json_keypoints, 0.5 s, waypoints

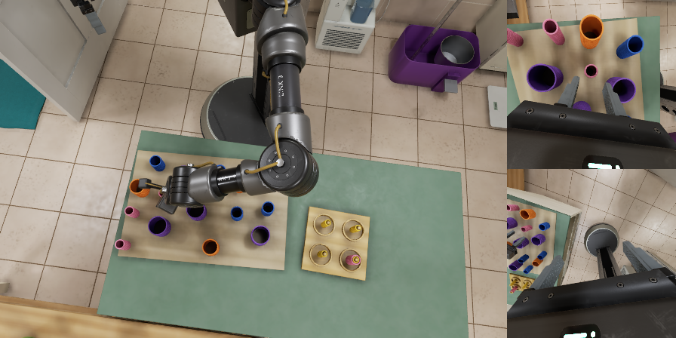R 453 59 428, 0 0 -100, 0 -100 0, 110. L 479 461 106, 25 -30 -92, -76 -64 0, 44. Camera 363 748 1101, -14 -25 -96, -91 41 3
{"right": {"points": [453.1, 59.5, 547.5, 453.2, 124.4, 427.5, 453.2, -5.6, 427.6]}, "left": {"points": [449.2, 497.4, 216.9, 454.6, 440.5, 106.5, 503.6, 481.9, 106.3]}}

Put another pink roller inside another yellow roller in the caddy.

{"right": {"points": [453.0, 59.6, 547.5, 452.9, 124.5, 427.5, 452.9, -5.5, 427.6]}, "left": {"points": [478.2, 480.2, 203.7, 473.6, 423.0, 93.5, 529.4, 454.7, 93.4]}}
